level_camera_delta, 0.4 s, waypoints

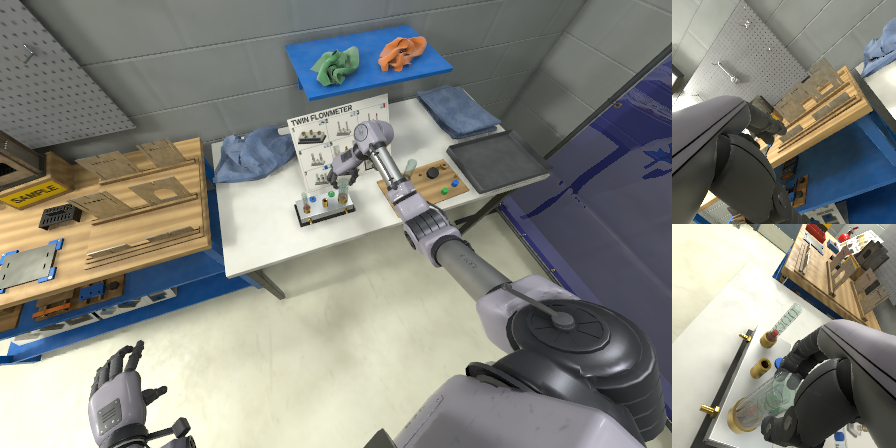R 27 660 517, 1 100 1, -99 1 -16, 37, tips 15 21 124, 23 73 125, 5 73 125, -11 40 66, -27 38 60. L -422 598 -53, -35 88 33, 49 47 -73, 96, tips 15 12 123, 26 -105 124, 5 -106 125, -16 -106 122, -40 -102 103. Base. Head -39 62. Camera 1614, 0 88 47, 100 0 0

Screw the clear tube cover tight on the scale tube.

R499498499499478501479t502520495i499489498m500490497r500500498l500500498 L500500500 B500500500
